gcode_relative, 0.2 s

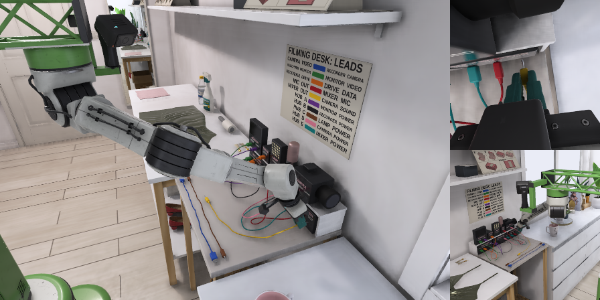R 934 -259 851, 42 0 -91, 0 -100 0, 11. Base. Camera 473 -799 1492, 30 82 -48, 94 -35 -1

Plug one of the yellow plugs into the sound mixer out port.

G91 G1 X1.2 Y-0.3 Z-0.5 A0.0 B0.0 C0.0 S0.0
